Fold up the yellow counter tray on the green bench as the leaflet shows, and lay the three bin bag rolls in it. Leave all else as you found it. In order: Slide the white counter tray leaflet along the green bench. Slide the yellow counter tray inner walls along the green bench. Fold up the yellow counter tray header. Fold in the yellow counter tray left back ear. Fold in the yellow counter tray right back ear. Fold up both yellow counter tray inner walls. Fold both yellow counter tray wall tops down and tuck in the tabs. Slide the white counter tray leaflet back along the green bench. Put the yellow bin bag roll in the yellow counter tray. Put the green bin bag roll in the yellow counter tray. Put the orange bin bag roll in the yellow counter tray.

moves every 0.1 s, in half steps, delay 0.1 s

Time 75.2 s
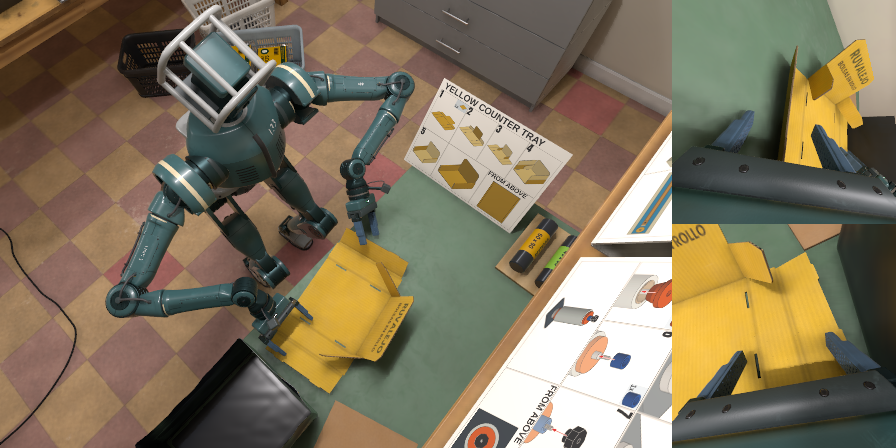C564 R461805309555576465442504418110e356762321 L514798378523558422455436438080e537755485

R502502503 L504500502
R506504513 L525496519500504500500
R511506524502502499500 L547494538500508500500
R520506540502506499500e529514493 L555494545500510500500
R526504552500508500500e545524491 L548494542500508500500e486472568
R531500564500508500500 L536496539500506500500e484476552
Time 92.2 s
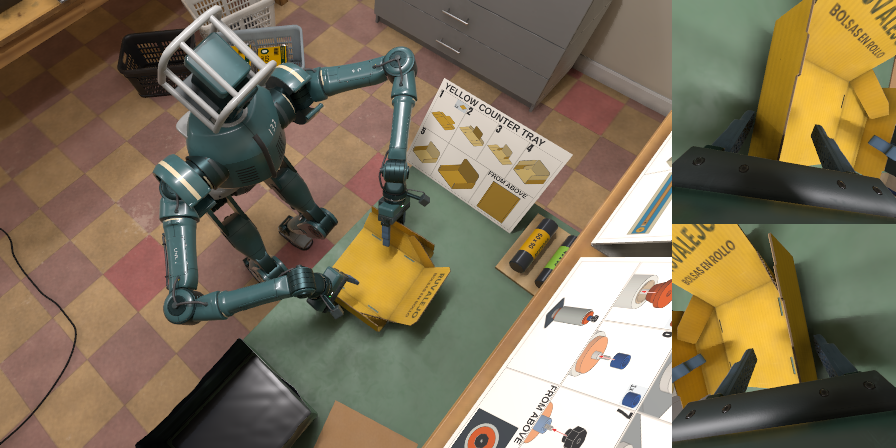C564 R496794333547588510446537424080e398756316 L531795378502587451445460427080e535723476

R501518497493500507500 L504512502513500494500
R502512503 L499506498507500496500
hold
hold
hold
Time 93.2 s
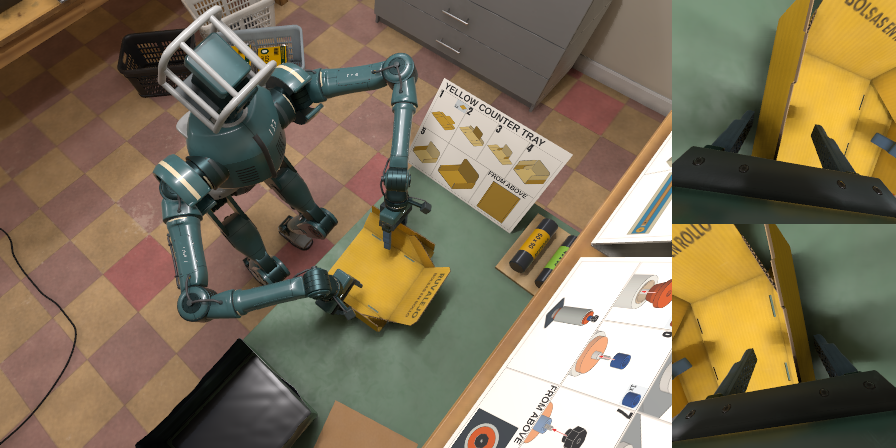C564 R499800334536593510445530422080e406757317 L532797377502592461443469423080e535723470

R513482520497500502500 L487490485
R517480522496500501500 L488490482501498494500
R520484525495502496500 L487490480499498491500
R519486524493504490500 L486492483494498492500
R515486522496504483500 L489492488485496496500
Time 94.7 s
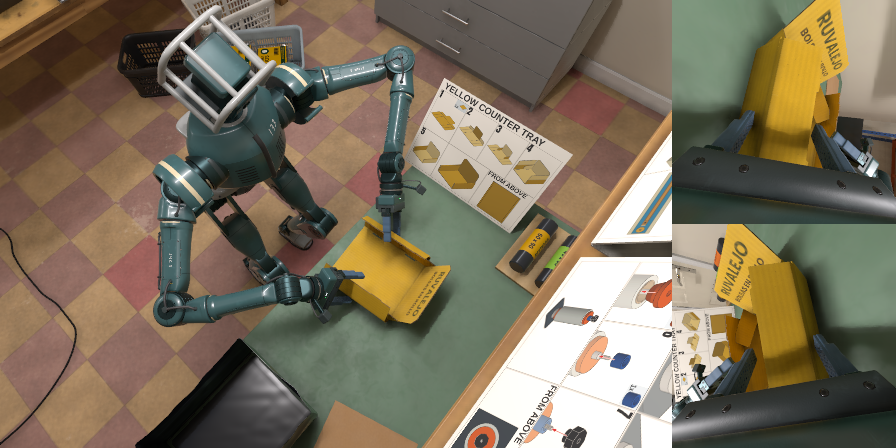C564 R502791339577560522460572444080e386766317 L530790375502556417461424448080e537735491

R501500502
R501500502500500500460 L501500502500500500460
R505500504502500499460 L505498504498500501460
R508502504505500497460 L509496506498500501460
R506502505505500497460 L508496504498500501460
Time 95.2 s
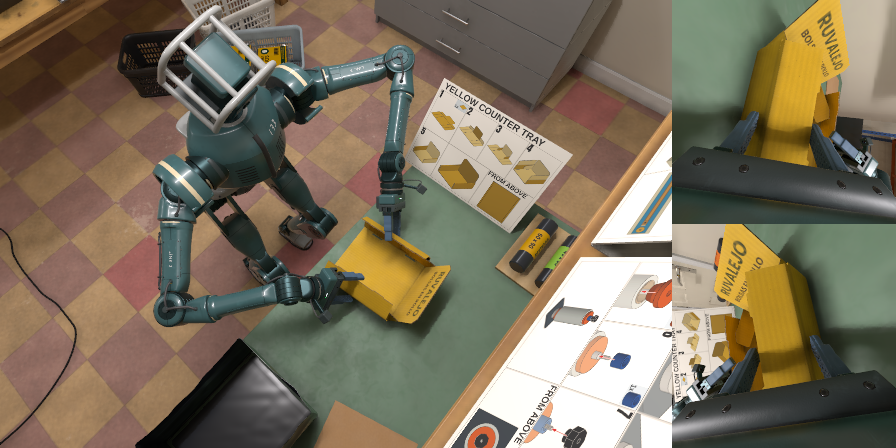C564 R503791339577560522460573444067e387766317 L530789375502555417461424448066e537735491

R505502504502500499490 L504506502499500503490
R503512505501500502490 L502512499501500504490
R503514505501500502490 L501514497503500501490
R507518507496500508490 L497520492513500494490
R510526510486498515500 L494528487523500487500e504482456
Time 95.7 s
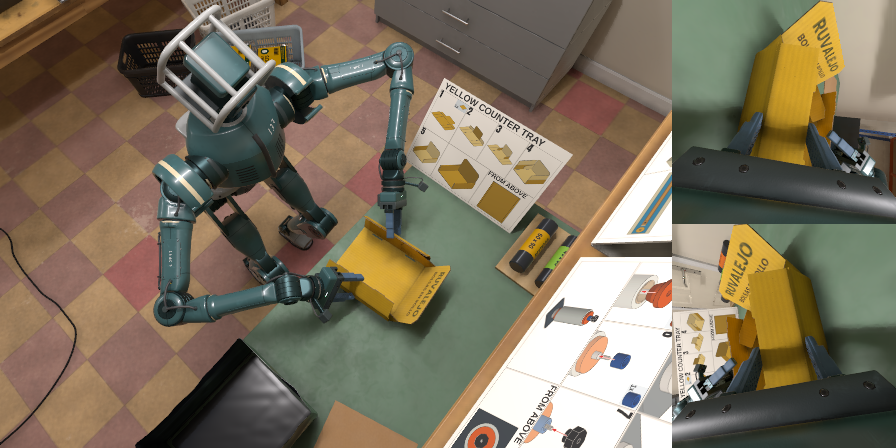C564 R503789339578559522460573444059e387766317 L531788376502556417460424448059e536734492

R511530512479498519500 L493534486529500483500e502472443
R510536510474498522500 L495538489533500480500e500472440
R508538509472500526500 L497542492534500479500e497474435
R507542507472500526500 L499544496533500480500e494476434
R506544505472500526500 L501548497534500479500
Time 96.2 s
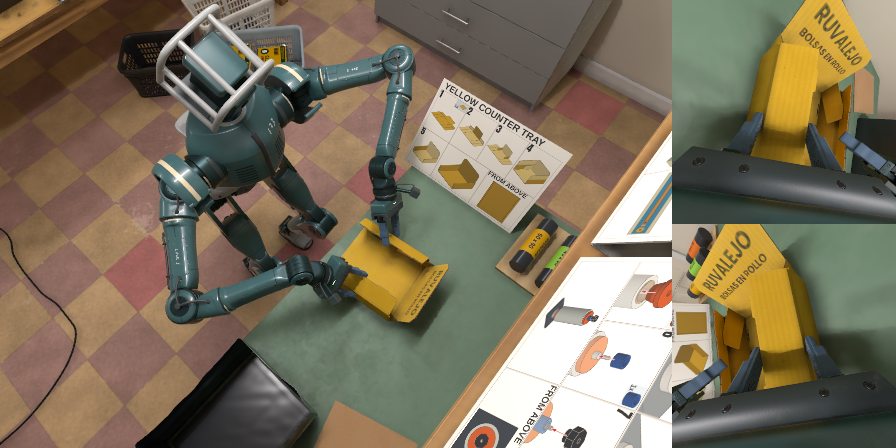C564 R505791342567574505450550429058e397761316 L529789373516573434448449431058e536725479

R504546502470500527500 L501550497535500481500
R504550502471500529500 L501554497535500481500
R504554502475500527500 L502558499532500483500
R502554499480500523490 L504560502530500487500
R498560497485500520500 L506566505525500490500e487506446
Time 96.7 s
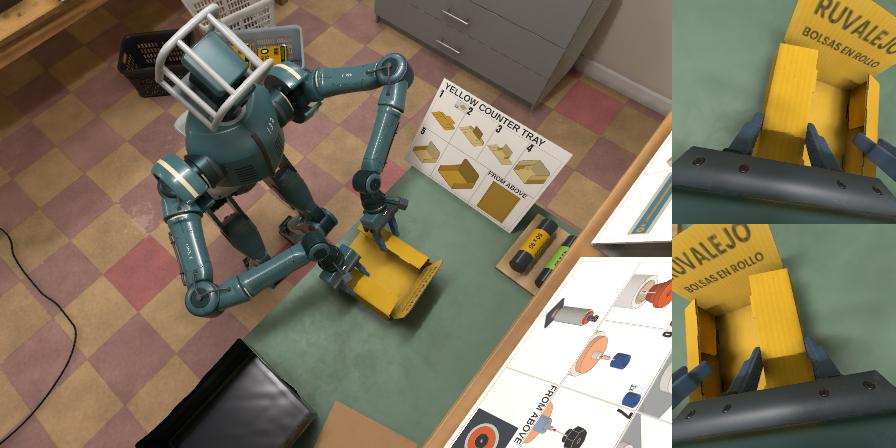C564 R505794342550584479443514419057e411756319 L529792372535583457441484421057e532716462

R498570497494500516500 L506576505516500499490
R501582497502500511500 L505588504511500505500
R509508496503500501500 L508510494501500502500
R511476495504500495490 L506508491
R508472497503500493490
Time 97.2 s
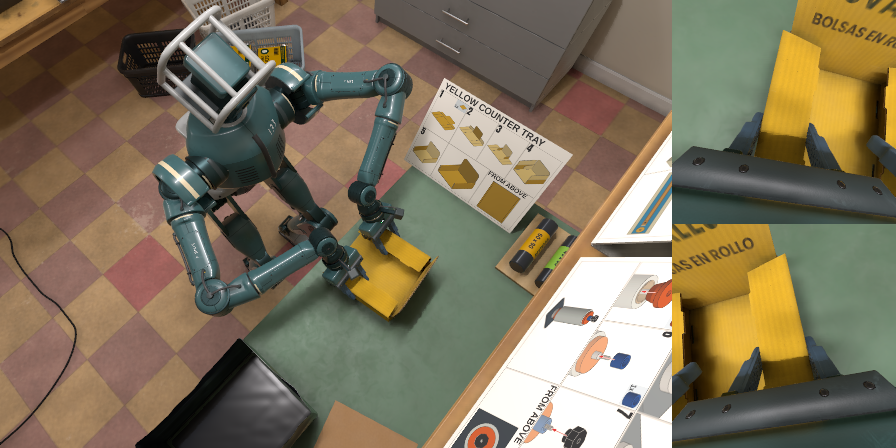C564 R506796341545585471443502418056e416755321 L530798373541585467441497419056e529716454

R497500499503502498490
R503500501503500501490
hold
R500502500500500500506 L500502500499500498506
R501510502498502501500 L500512500
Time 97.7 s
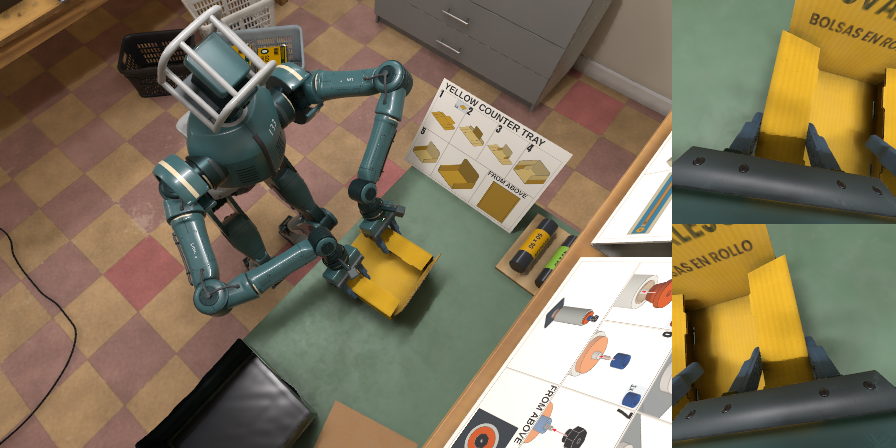C564 R506796341546585472442504418056e415754320 L530794372542584466441496420056e529714455

R502522503499502503500 L501524502502500499500
R502528503 L501530502
R501528502499502503500 L500530500501500502500
R500526500501500504500 L499526498501500502500
R503526501501500504500 L499532498504500502506
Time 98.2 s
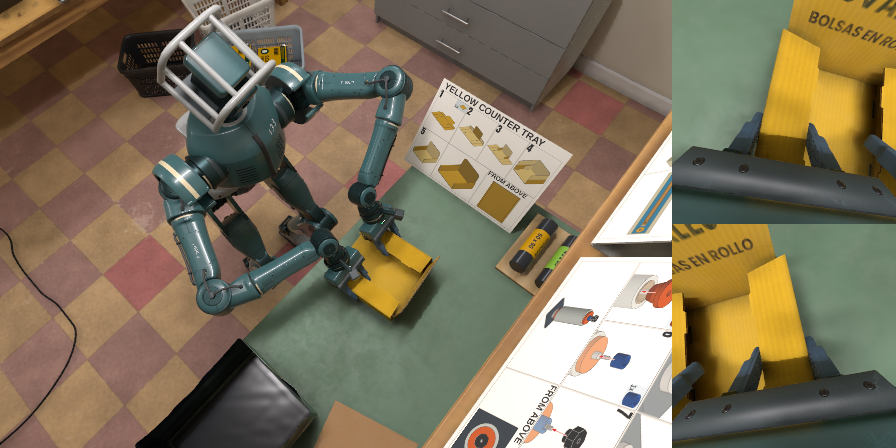C564 R506801341544585471442503419056e416756321 L530799372542584466440497420057e529717453

R502532499503500505500 L500534500
R502532499 L500532500503500505506
R498526497503500505506 L501528502502500506500e510528500
R498522497503500505506 L504524502502500506500e512532504
R497528495503500505500 L504524502503500505506
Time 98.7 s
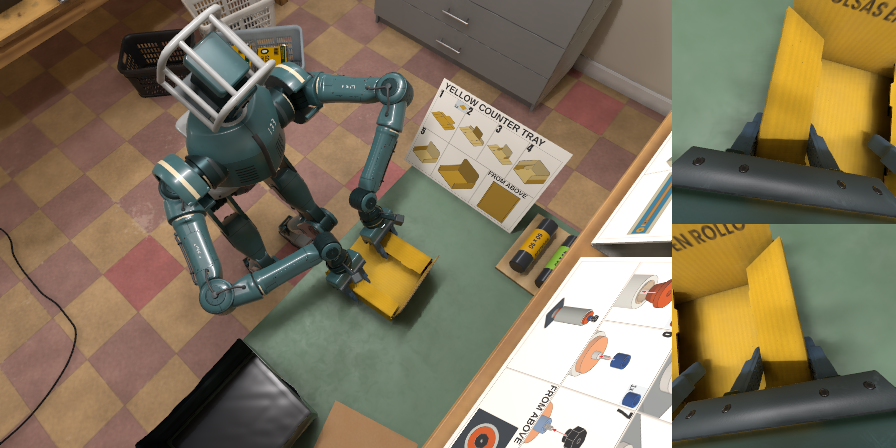C564 R506807341541587473442502418052e417758322 L530806373540586468441498420054e530721451

R498522494502500503506 L505522504503500505506
R497518492 L505522504
R497520492502500503506 L506526505501500502506
R496522491 L506526505
L507526507
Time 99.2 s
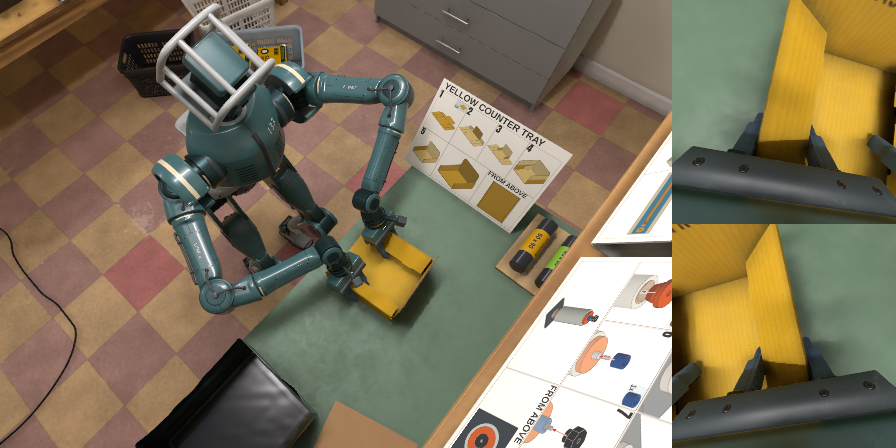C564 R506809341540588476442504419047e417760322 L530807373537588468441496420051e532724452

R496522491498500504506
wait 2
R495510496501502512490 L504514507512500504490
R496502501505502521500 L502504506518500509500
R491500504510500529490 L497502509524502518500
R486500507515498533490 L492502513530502526500
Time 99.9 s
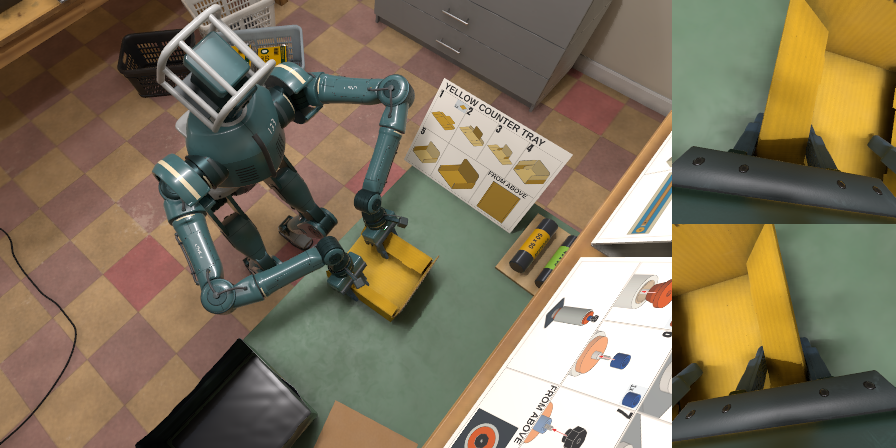C564 R506809341536591478441504419043e418759323 L530807373534589471441496420050e532724452

R482504510519498535490 L487506516531500532500
R485504513522498533490 L487508513530500530500
R488502511518498526490 L491506511526502524500
R493502507510498515489 L493506507516502513490
R501500502498498497500 L502504503502500496500
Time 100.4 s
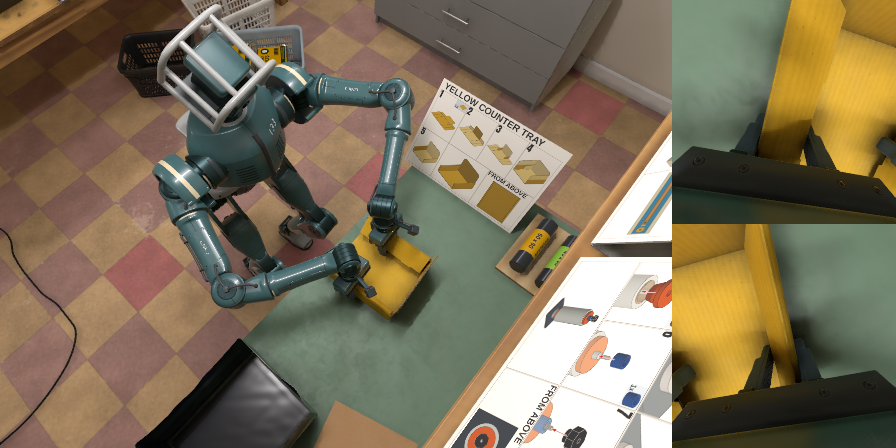C564 R502810343510599493441500420029e425757326 L528808376511599489440497420048e532727451

R508500497485498481500 L509502496491498480500
R512496489478498471500 L514498493483498471500
R514498488477498470493 L518500490478498464500e493474500
R515500487477500470500 L519502489478498464500e491472497
R515498487477502470500 L516500492480498467490
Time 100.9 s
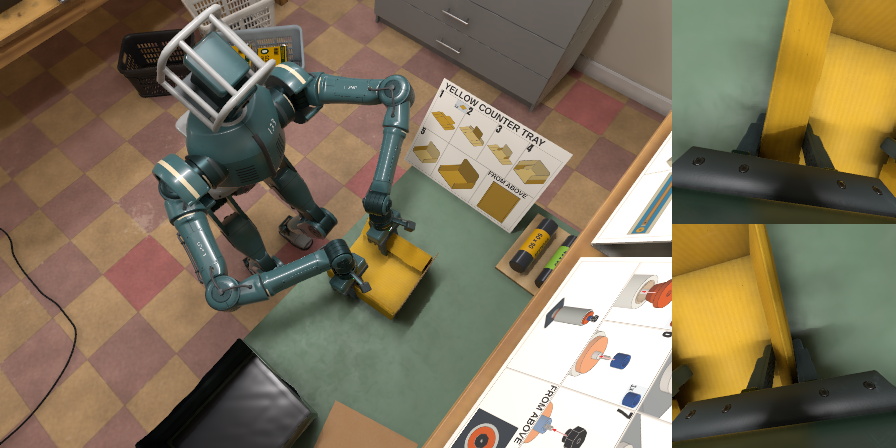C564 R504809341526595483442501419025e420758323 L530807375525595479440498420045e532724453

R512498492484502480500 L511500495487498477476
hold
R503502498
hold
hold
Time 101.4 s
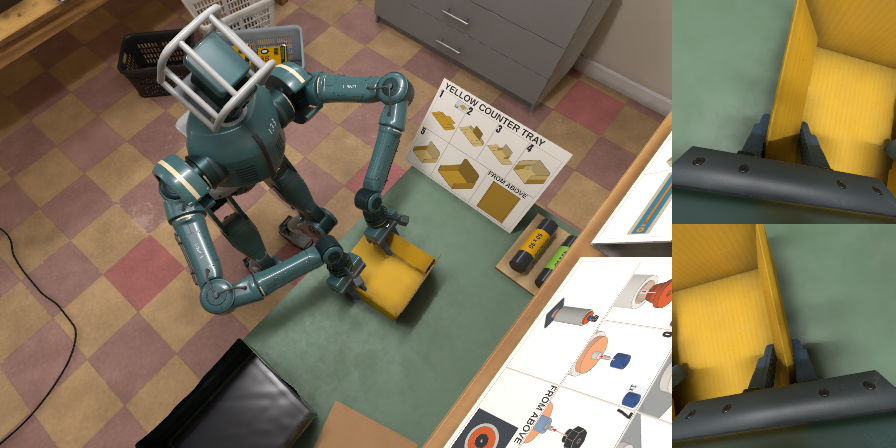C564 R506809340538588473442501419023e417759322 L532807374538588471441499419038e531722452

L498504497
hold
hold
hold
hold
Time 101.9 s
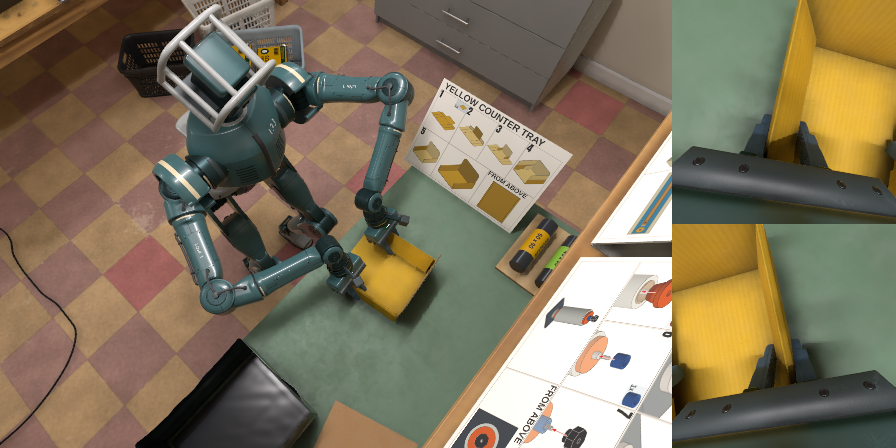C564 R506809340538588473442501419023e417759322 L533807374538588472441499419035e531722452

hold
hold
hold
R505502497499500498500 L502502499
R505500494498500497500 L507502503497502495500
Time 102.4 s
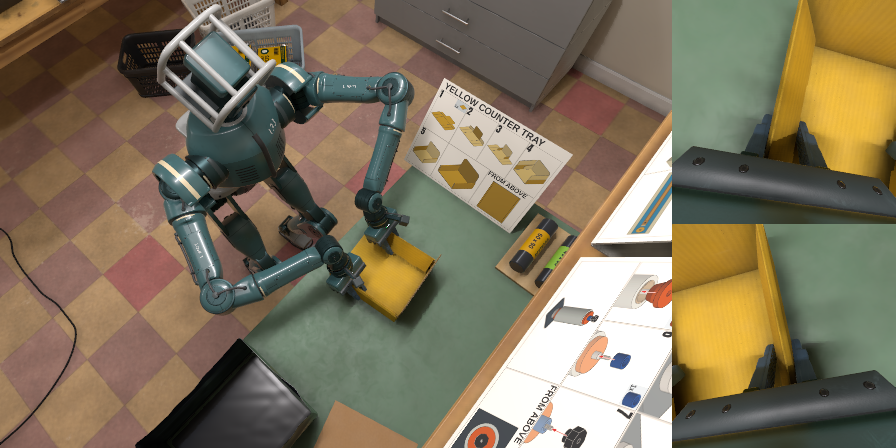C564 R506809340538588473442501419023e417759322 L533807374538588472441500419034e531722452

R509498492494500495500 L511500502493502490500
R509496489489500491500 L516498499490502485500e508514512
R512490485482502484500 L518494495485504474500e511520512
R512488482473502477500 L522490493482502464500e507516503
R510490479469502480500 L520492494487502460500
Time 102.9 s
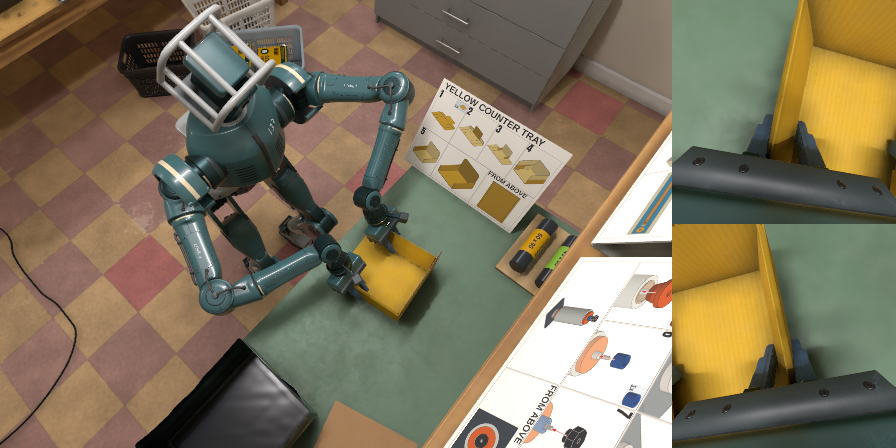C564 R508807339545583468443500418022e416759322 L535805374545583467441500419031e532723454

R505498479471500489500 L521500498497504463500
R499506474470500501500 L523506506511502463500
R491510472465500512500 L525512515524502464500e486510459
R489512469465500516500 L526514521528500466500e491518465
R486514468470500516500 L527518523526498470500e491516470
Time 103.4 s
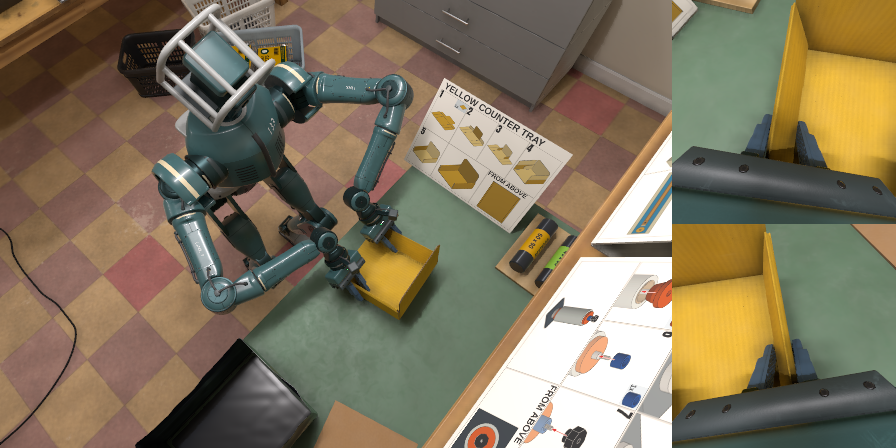C564 R508803337549572451443484419025e419757323 L536801374560572467440514421034e530723450

R487518470477502509500 L525522522518496476500e494512477
R488522472485502503504 L523528520
R489524473
hold
R489522476489502498500
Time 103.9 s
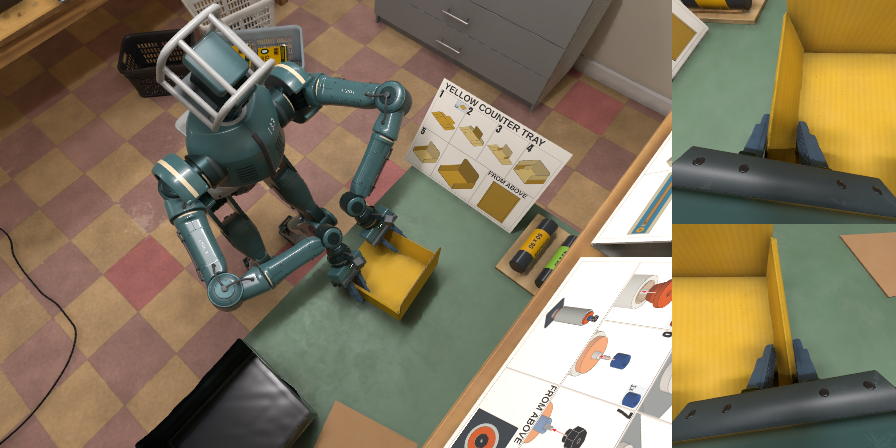C564 R508804336544571445446472421025e422756324 L537801374566570473441526424036e530724447

R489522476489502498504 L521526520505496487500
hold
hold
hold
hold
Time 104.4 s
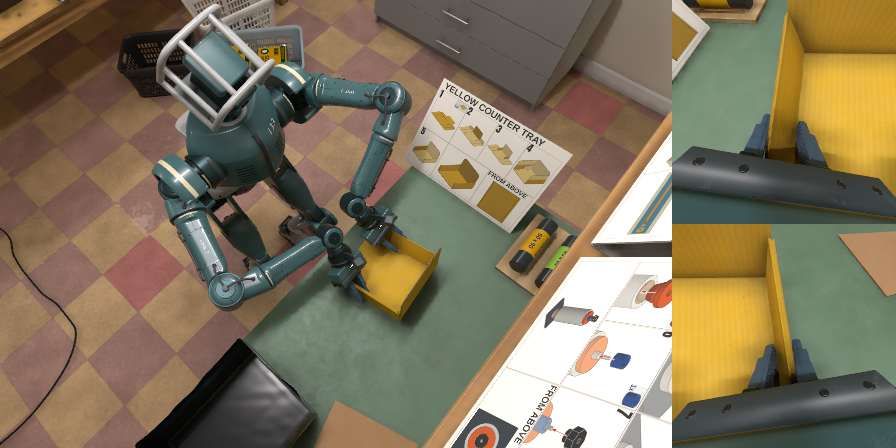C564 R508804336543571444445471422024e423756324 L537801374566570474441527424035e529724447

hold
hold
hold
hold
hold
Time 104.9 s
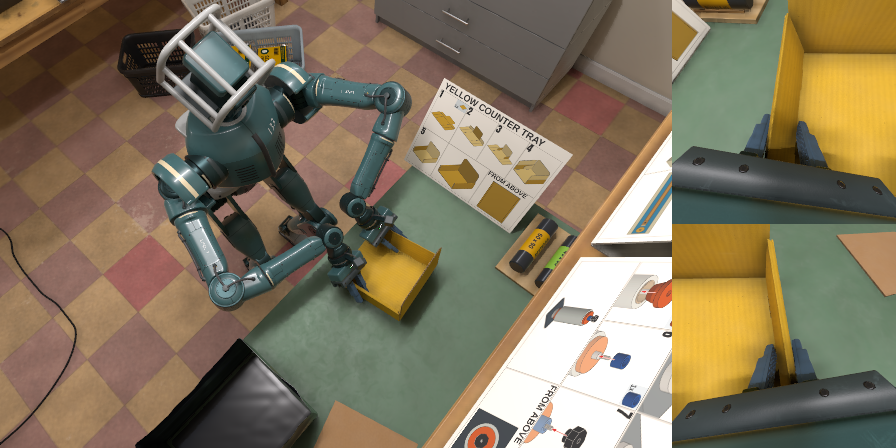C564 R508804335542571444445471422023e423756324 L537801375566570474441527423035e529724446

hold
R501520487504498488500 L514522503492496503500
R511520495517496479500e468510485 L509520489480494521500
R515520497521496474500e463516484 L505524482477494527490
R515522497519496475500 L500524486483498528490
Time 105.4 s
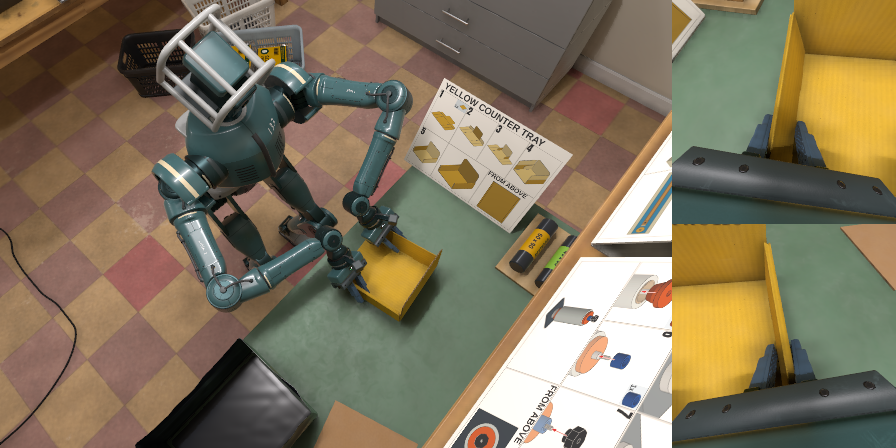C564 R508804336546573449443480420021e420757323 L537802374560575472442517421030e531726450

R509522496509496482500 L494526495496500529490
R504520495 L489524505507500529490
L487518509516500528490
L482516512522500529500
R501520494496500493490 L480514513523502530500e498502489
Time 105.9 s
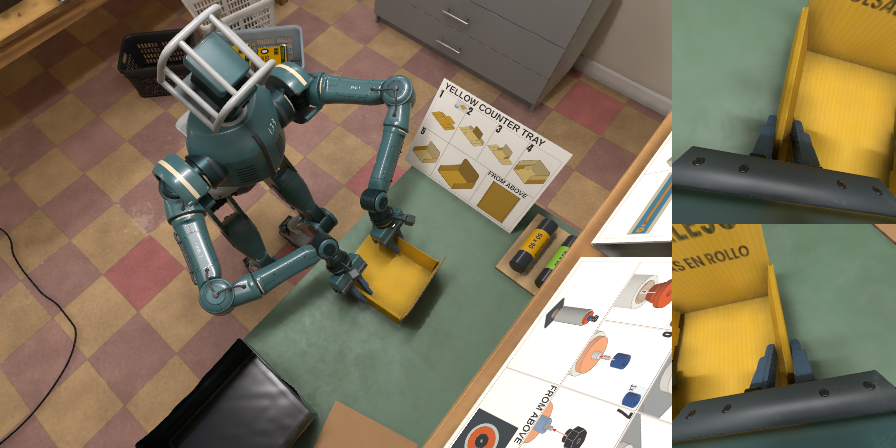C564 R510804336553574458443495418020e416758322 L537806374537589473442499419022e534729456

R500522493497502495515 L480514513521504531500
R501522494495502496500 L484512508514504524500
L488510503507502514493
R502520496494502495490 L497508499498502497500
L504506495488502482500
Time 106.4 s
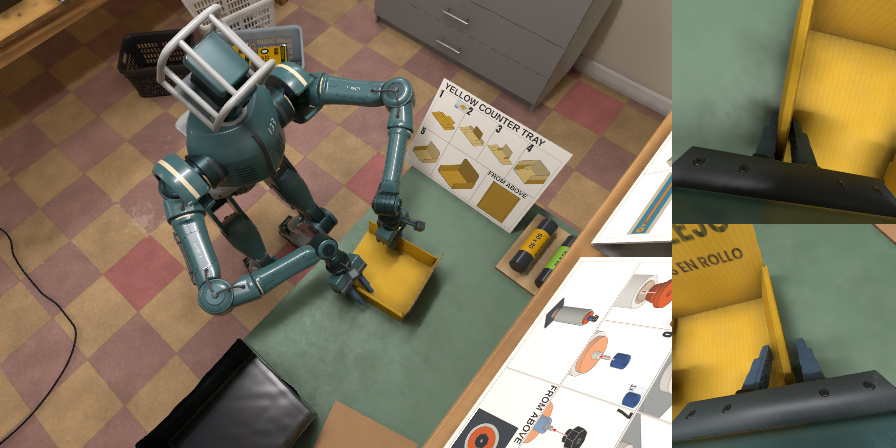C564 R510804336553574459444495418035e416758321 L535807376519597486442499418017e534730455

L509504492480502475500
R501520494 L512502489479502473500
L512502489484502480500
L512502492490502485500
L508502494494500492500
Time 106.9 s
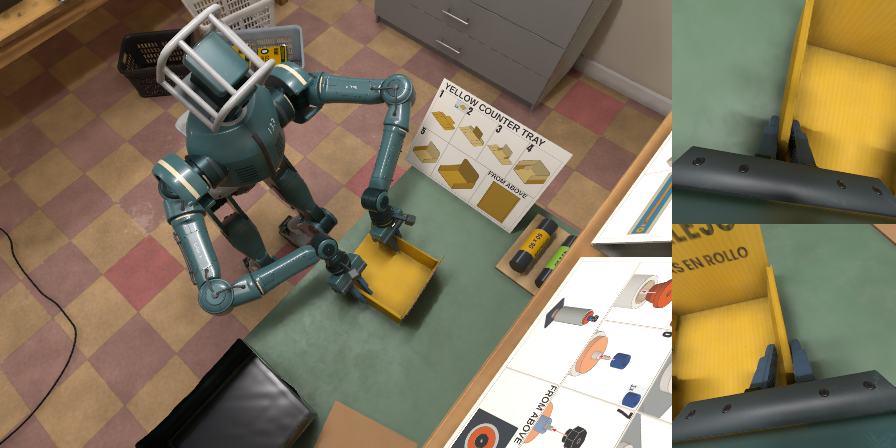C564 R510804336554573458443495418021e416758322 L536807375537588472441499419015e534728456

hold
hold
hold
R501520494497500495500 L512494492488498482505e498494497
R501518494 L515486487476498465500e496498491
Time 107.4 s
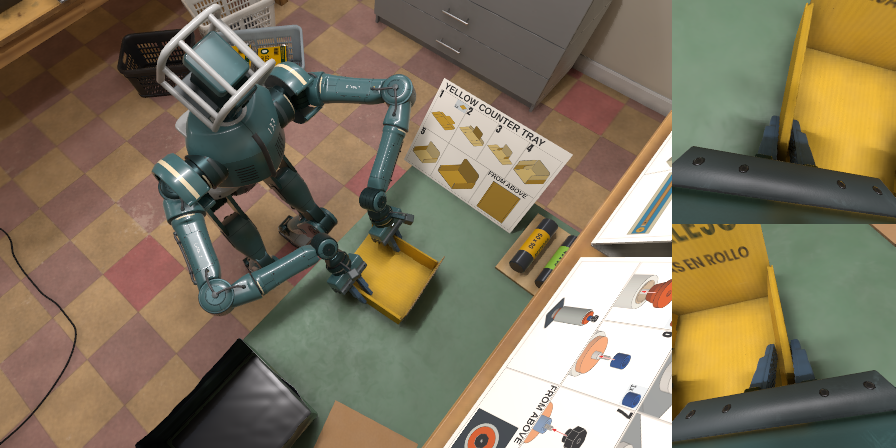C564 R510804336553573458443495418021e416758322 L537807375539587470441499419015e534729456

R500516493495498496500 L513488487479498466500e497502488
R500514493 L508496490488498472500e497506485
R500510493492498498500 L507504496498498479500e493506476
R499504491488498501500 L506510501508498483500e491500472
R498502489482498505500 L508512504515498480500
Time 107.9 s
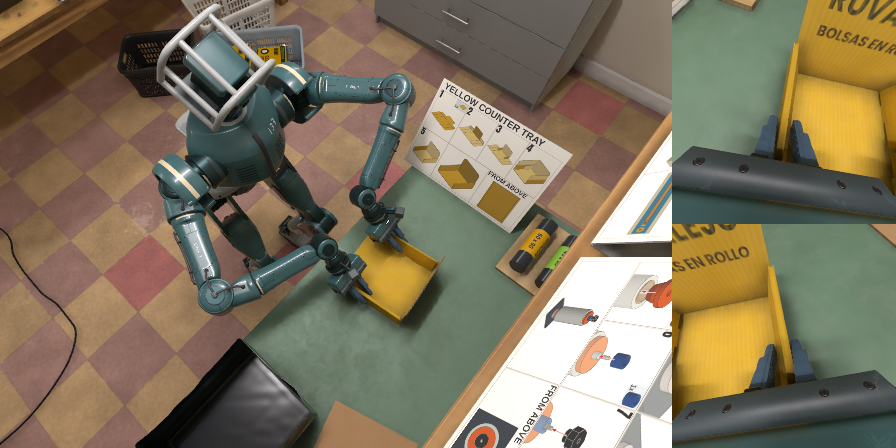C564 R510804336553573457443494418022e416758321 L539802373557572461441503419020e533727455

R494502485475500510500 L510512510520496477500
R492504481473500514500 L513512515524496474500
R490508478474500515500 L514514517525496476500
R491512480481500511500 L513520515515496483500
R492518481 L512526514
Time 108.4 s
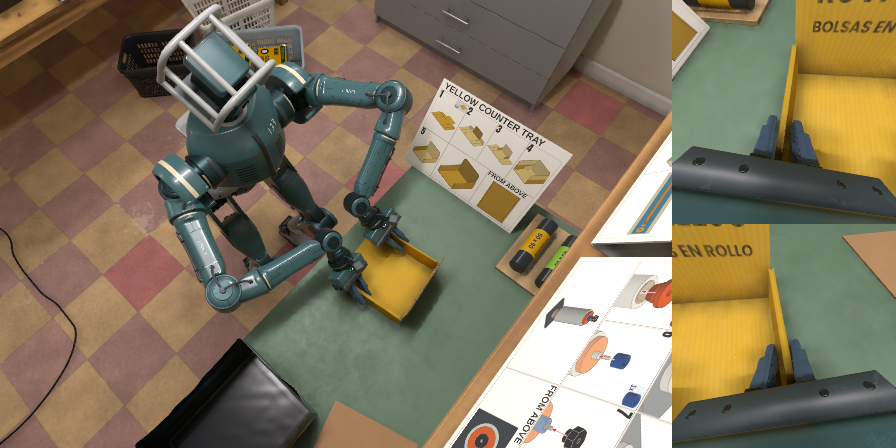C564 R509804334546570445446473420021e421756324 L540801374567570474442527423022e529724447

R492520481 L512526514502496492500
hold
hold
hold
hold
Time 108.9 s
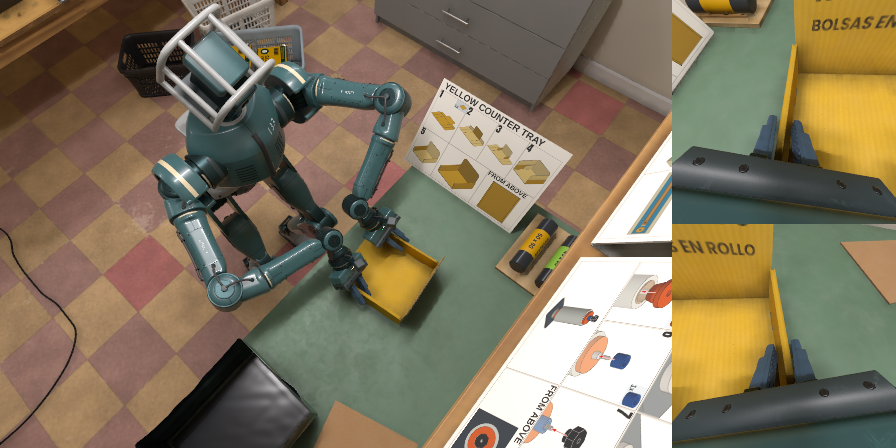C564 R509804334546569444447471420022e422756324 L540801374568569475443529423022e529724446

hold
hold
R492524481 L512528514
R492528481 L512532514
R494530480 L513534513
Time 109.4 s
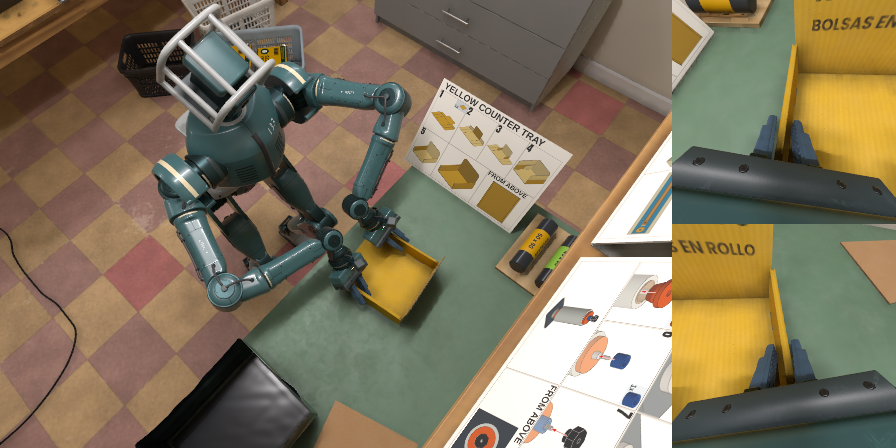C564 R509804334546569444447471420022e422756324 L540802374568569475443529423022e529725446

R494534480 L513536513
R495538482 L511540512
R496542483 L510542510
R498544487 L507544507
R500546490 L505546504
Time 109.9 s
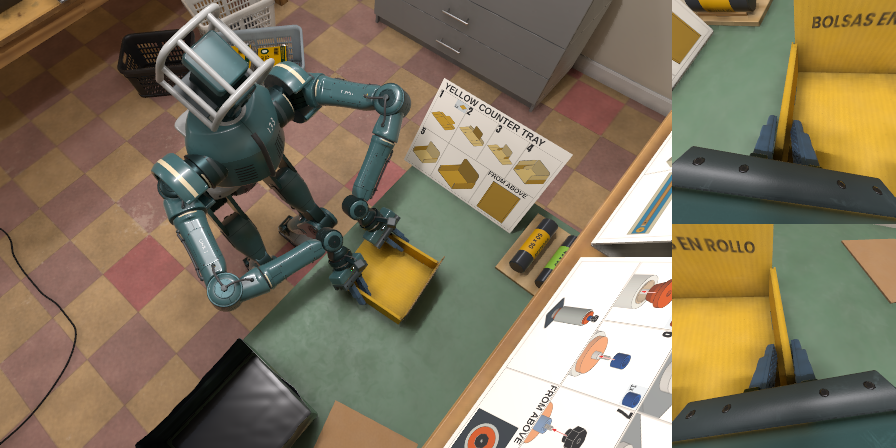C564 R509804334546569445447471420021e422756324 L540802374568569475443529423021e529725445

R502544492 L506544501
L506544501
Le492520474
L506542501
hold
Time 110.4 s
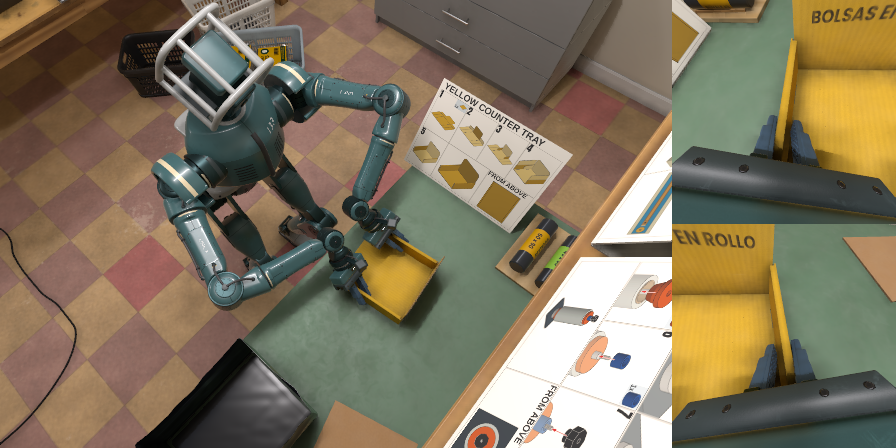C564 R509805334544570445448470420022e422757324 L540803374567570476442529424021e529725445

hold
R503524491502502489490 L504524499484496498532
R503512491512504482490 L504506495471496507500
R503508493519502478487 L503484493467496508500
R504510495518500476500 L500460490467496508500
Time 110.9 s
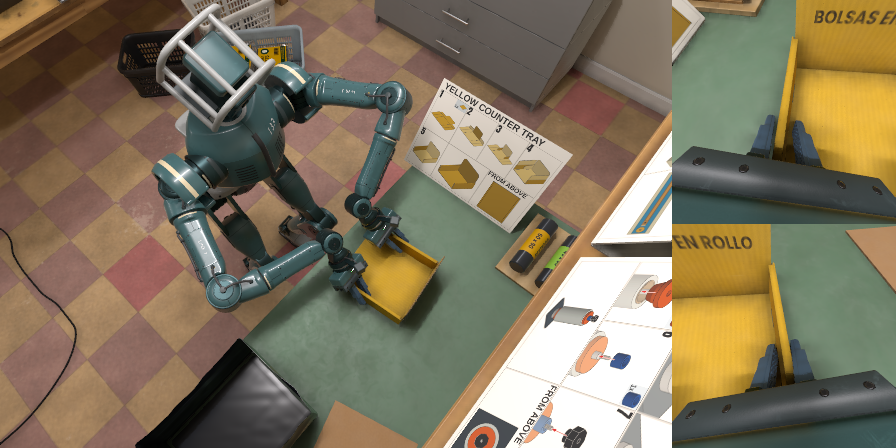C564 R509805334546572449446478419018e420757323 L539803374562573472441519421030e531726449

R502510496515500480500 L491436494475498505500e506474542
R502510499510500483500e474510491 L487422502483500504500e500460539
R504508502505500487500 L495414513490502507500e500456553
R511506509502500492500 L508410526492502510500e502460574
R529506531499502496497 L524408539492504513500e502468595
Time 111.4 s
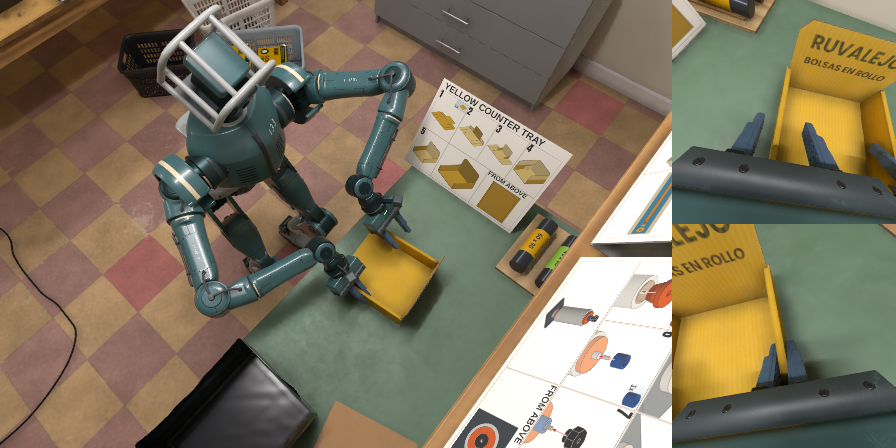C564 R510805335556573461443500418010e414759321 L537786374557571458442499419053e532719461

R545504552 L535410549488506515500e499482609
R557504570495504496500 L542412558488506515500
R563504578496506498500 L541424564490506517500
R566506583496506498500 L543430575490504517500
R567506585496506498500 L547436584490504517500
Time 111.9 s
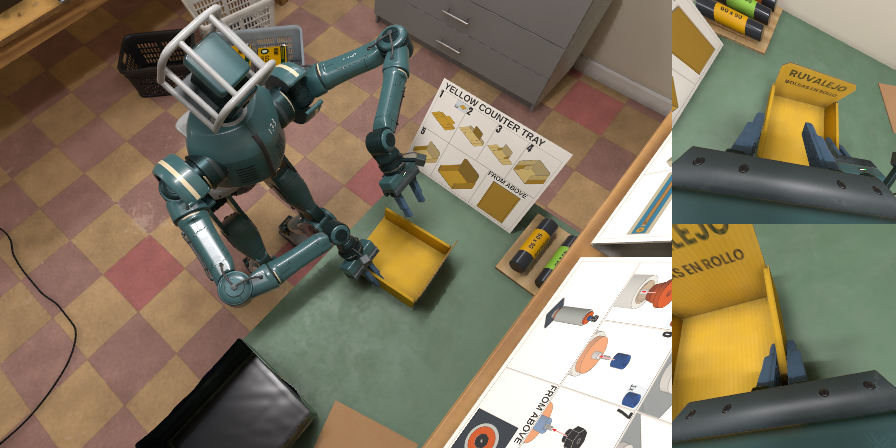C564 R521804349556573460441501419010e429761329 L546762388545573449439484422053e532715490

R566506586498506497500 L549440590491504516500
R567508585498506497500 L550446594491506516500
R562508577496506498500 L548454593490506517500
R554508569e556486578 L547464591488506515500e473540567
R543508553498504497500e544474565 L546472585490504514500
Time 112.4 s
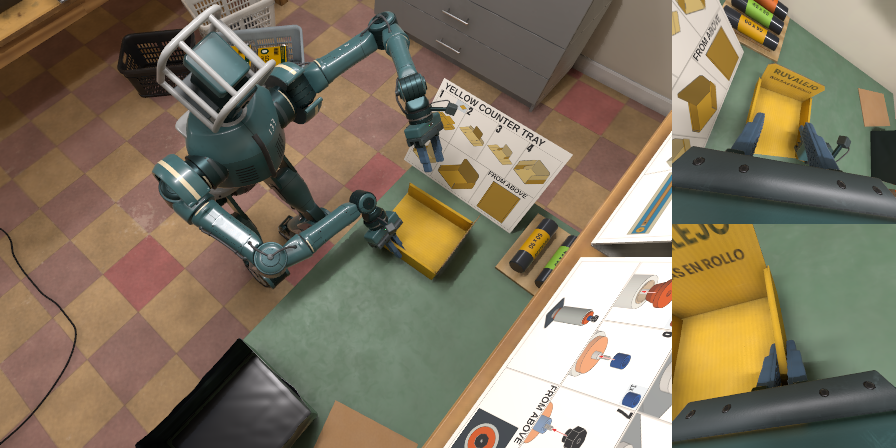C564 R539804371554573458438500422009e449762350 L558746412531574440439467428053e526726516

R533510538498504497500 L542476580493504514500
R520514523 L538482573493504514500
R510516510 L534490564492504513500
L528494549494504509500
R504518502 L520500533497502507500
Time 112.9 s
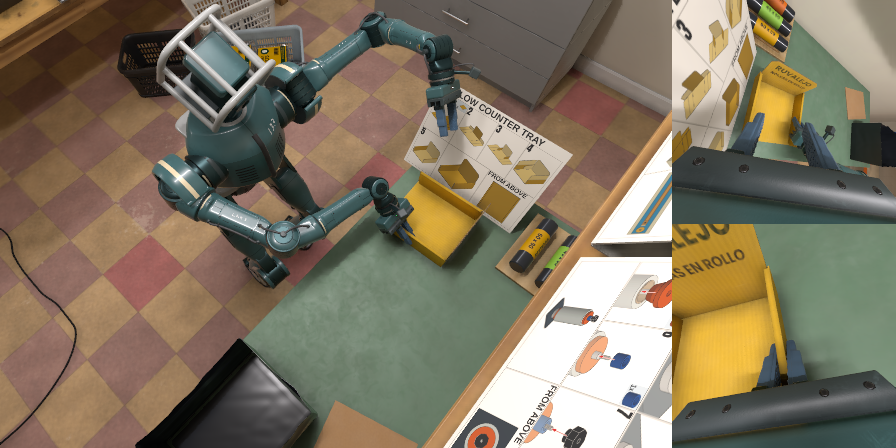C564 R545805380553573457437500423009e455758361 L568740433519571432441453434053e520734526

L510502515
hold
hold
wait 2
L504504499
L507504500
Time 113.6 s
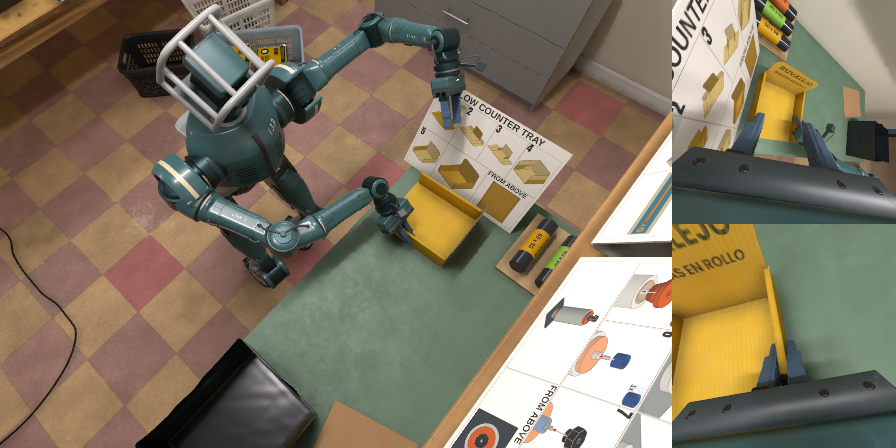C564 R545805380553573457437501423009e455758361 L570740438516571431442451435053e520735527

hold
hold
hold
R504508502496502498524
R502492503
R496462508
